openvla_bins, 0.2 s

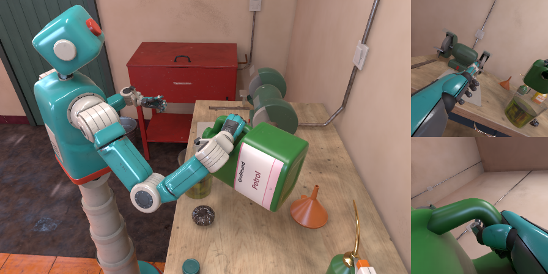R 89 -35 796, 43 0 90, 26 -96 -12, 0, tips 24 43 67, 13 23 47, 4 22 47, -6 19 44, -14 19 44. L -188 -109 1142, 42 63 -65, -91 28 -31, 0, tips 43 -63 53, 15 -54 69, 3 -55 73, -9 -51 70, -21 -45 60. Camera 1657, -1 -80 -60

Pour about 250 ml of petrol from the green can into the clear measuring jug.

133 130 124 142 118 141 0 128 128 128 128 128 128 128 128 128 128 128 128 128 128 128 128 128 128 128 128 128 0 128 128 128 128 128 128 128 128 128 128 128 128 128 128 128
